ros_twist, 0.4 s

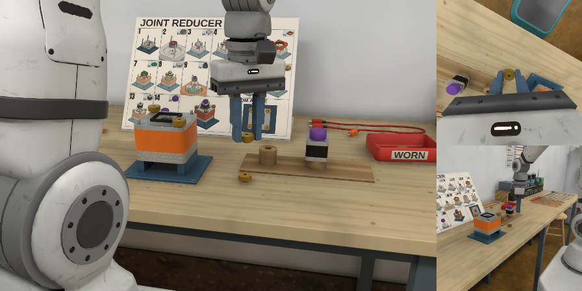R 428 -118 108, 0 0 -100, -50 86 0, 24. Base. Camera -222 -220 334, 91 21 -35, 22 -97 -1

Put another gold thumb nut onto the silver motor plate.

twist: {linear: {x: 0.008, y: 0.060, z: 0.035}, angular: {x: 0.01, y: 0.00, z: 0.71}}
gripper: {position: 0.020}
cmd_vel: {linear: {x: 0.000, y: 0.000}, angular: {z: 0.000}}
